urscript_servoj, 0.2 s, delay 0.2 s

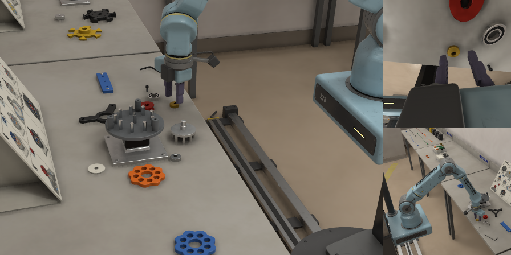R joints 17 46 1 108 -10 30 -41, 534 -136 29, 0 0 -100, 34 -94 0, 36. Torso joints 530. Base. Camera 921 1213 743, -26 -83 -49, -96 29 2
servoj([0.2972, 0.8028, 0.0251, 1.8902, -0.1755, 0.5205, -0.7200])
rq_move(128)
set_torso([0.530])
set_base([0.000, 0.000, 0.0000])

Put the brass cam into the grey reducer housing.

servoj([0.2942, 0.8253, 0.0243, 1.8820, -0.1721, 0.5046, -0.7131])
rq_move(130)
